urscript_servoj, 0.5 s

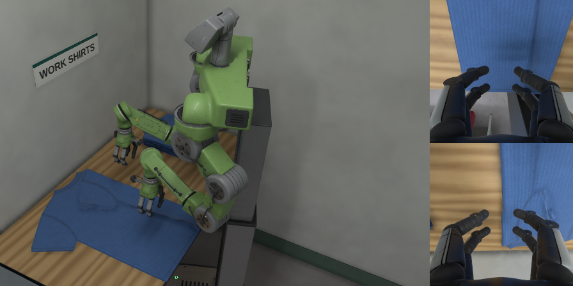R joints 2 -26 54 86 118 150 46, 410 -212 970, 0 0 -100, 35 94 0, 42, tips 18 -29 147, 18 29 147, -18 29 147, -18 -29 147. L joints -37 -58 59 107 127 139 -127, 240 77 970, 0 0 -100, -35 -94 0, 42, tips 18 29 147, 18 -29 147, -18 -29 146, -18 29 147. Torso joints 829. Base. Camera 16 1260 2195, 0 -81 -59, -99 -7 9
servoj([0.0374, -0.4574, 0.9390, 1.5019, 2.0582, 2.6206, 0.8051]) # right
rq_move(171) # right
set_thumb([0.018, -0.029, 0.147]) # right
set_index([0.018, 0.029, 0.147]) # right
set_middle([-0.018, 0.029, 0.147]) # right
set_ring([-0.018, -0.029, 0.147]) # right
servoj([-0.6384, -1.0090, 1.0339, 1.8679, 2.2135, 2.4281, -2.2150]) # left
rq_move(169) # left
set_thumb([0.018, 0.029, 0.147]) # left
set_index([0.018, -0.029, 0.147]) # left
set_middle([-0.018, -0.029, 0.146]) # left
set_ring([-0.018, 0.029, 0.147]) # left
set_torso([0.829])
set_base([0.000, 0.000, 0.0000])

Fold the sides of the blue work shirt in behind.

servoj([0.0389, -0.4572, 0.9363, 1.5033, 2.0606, 2.6180, 0.8058]) # right
rq_move(170) # right
rq_move(168) # left
set_index([0.018, -0.030, 0.147]) # left
set_middle([-0.018, -0.030, 0.147]) # left
set_ring([-0.018, 0.029, 0.146]) # left
set_base([0.003, 0.038, -0.1858])
